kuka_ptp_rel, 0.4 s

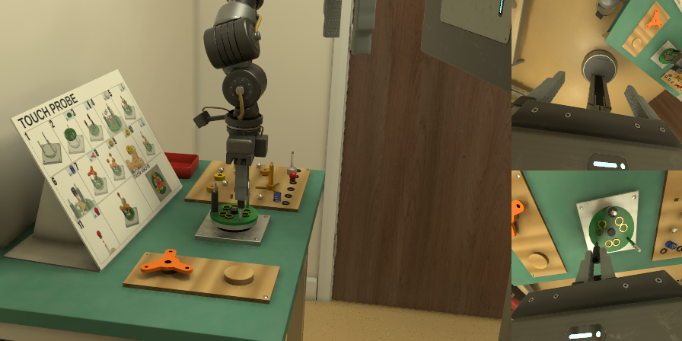R joints 79 39 -115 111 -62 -20 -3, 420 -272 89, 1 0 -100, -30 -95 0, 13. L joints 128 22 -96 133 -71 31 -156, 365 128 452, 0 0 -100, 0 -100 0, 110. Torso joints 929. Camera 638 967 592, -18 -92 -34, -98 18 3

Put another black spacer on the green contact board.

R: PTP_REL {A1 -2.58, A2 -0.66, A3 -0.36, A4 -3.06, A5 2.30, A6 -1.02, A7 -2.59}
R: GRIP(8.1)
